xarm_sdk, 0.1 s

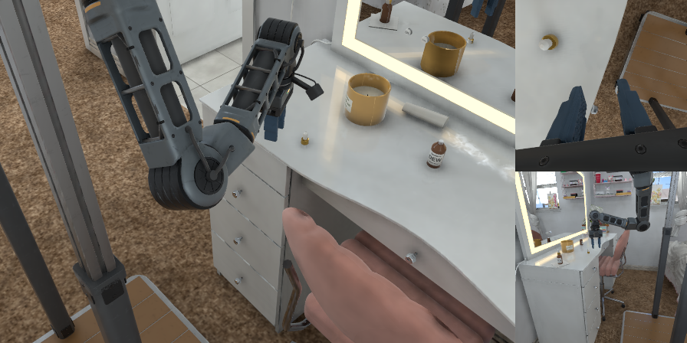R 593 -102 372, -1 0 -100, -89 -45 1, 38. Camera -60 -716 1097, 51 52 -69, 72 -69 2
arm.set_servo_cartesian([593.3, -101.5, 372.4, 179.4, 0.1, -63.3])
arm.set_gripper_position(347)

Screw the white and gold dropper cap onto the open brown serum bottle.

arm.set_servo_cartesian([614.8, -111.8, 371.8, 179.9, -0.1, -62.6])
